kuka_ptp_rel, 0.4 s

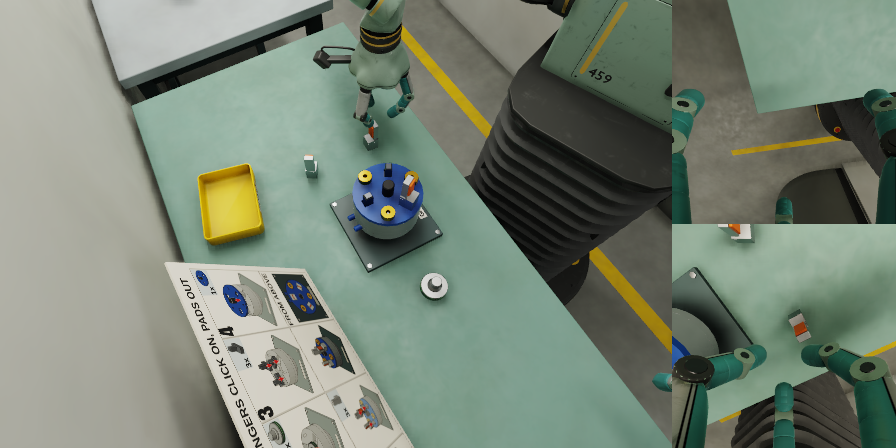R joints 103 68 -87 132 -118 121 14, 344 -307 133, 0 0 -100, -99 -17 0, 36, tips 0 -26 146, 22 13 146, -23 13 147. L joints 121 49 -105 95 -111 120 -86, 486 303 218, 0 0 -100, 0 -100 0, 142, tips 0 82 147, 71 -41 147, -71 -41 147. Torso joints 280. Base. Camera 731 3 689, -28 -34 -90, -68 73 -6

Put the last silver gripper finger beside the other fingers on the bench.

R: PTP_REL {A1 3.87, A2 -14.54, A3 0.39, A4 -11.03, A5 2.50, A6 1.78, A7 3.19}
L: PTP_REL {A1 0.05, A2 0.08, A3 0.04, A4 0.20, A5 -0.01, A6 0.01, A7 0.13}
